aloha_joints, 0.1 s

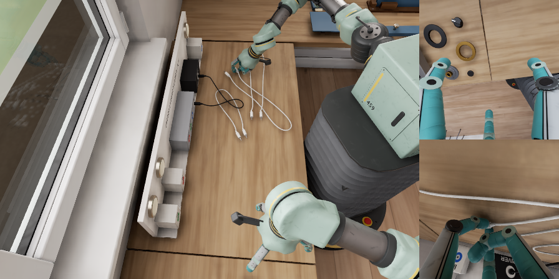R joints 69 93 -96 123 -154 77 161, 350 -544 721, 29 -31 -90, 74 67 1, 16, tips 0 -9 139, -18 -10 95, -15 9 148. L joints 115 35 -102 76 -112 120 -90, 561 242 991, 0 0 -100, 0 -100 0, 142, tips 0 82 147, 71 -41 147, -71 -41 147. Torso joints 231. Base. Camera 716 337 1690, -11 -50 -86, -96 29 -4
[2.008, 0.604, -1.783, 1.329, -1.949, 2.094, -1.576, 1.00, 0.000, 0.082, 0.147, 0.071, -0.041, 0.147, -0.071, -0.041, 0.147, 1.209, 1.623, -1.673, 2.152, -2.689, 1.350, 2.807, 0.11, 0.000, -0.009, 0.139, -0.018, -0.010, 0.095, -0.015, 0.009, 0.148, 0.231, 0.000, 0.000, 0.000]

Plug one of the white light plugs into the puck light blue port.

[2.008, 0.604, -1.783, 1.329, -1.949, 2.094, -1.576, 1.00, 0.000, 0.082, 0.147, 0.071, -0.041, 0.147, -0.071, -0.041, 0.147, 1.209, 1.623, -1.673, 2.152, -2.689, 1.349, 2.807, 0.00, 0.000, -0.007, 0.138, -0.018, -0.010, 0.095, -0.006, 0.004, 0.147, 0.231, 0.000, 0.000, 0.000]
